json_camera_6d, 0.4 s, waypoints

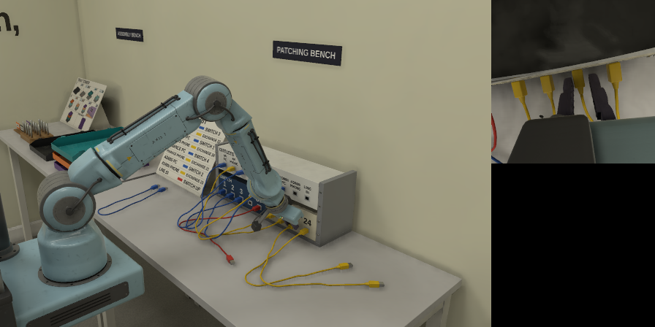R 137 187 1411, 43 66 62, 65 25 -72, 22. Base. Camera 1446, 0 -94 -33
{"arm": {"position": [0.137, 0.187, 1.411], "rotation": [0.627, -0.709, 0.321, 0.650, 0.250, -0.717], "gripper": 0.022}, "base": [0.000, 0.000, 0.000]}

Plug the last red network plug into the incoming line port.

{"arm": {"position": [0.130, 0.178, 1.406], "rotation": [0.627, -0.710, 0.322, 0.651, 0.250, -0.717], "gripper": 0.025}, "base": [0.000, 0.000, 0.000]}
